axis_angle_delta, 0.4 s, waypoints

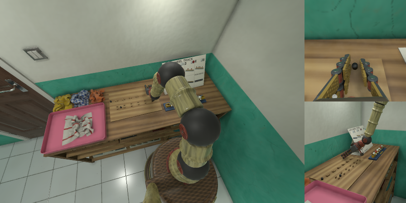R 743 40 39, 79 4 -62, 5 -100 0, 23. Base. Camera 45 175 933, 50 -13 -85, -25 -97 0

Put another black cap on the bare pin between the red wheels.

position: 0.0 0.0 0.0; rotation: 0.61 -0.79 0.11 0.1; gripper: 1.1
base: 0.0 0.0 0.0
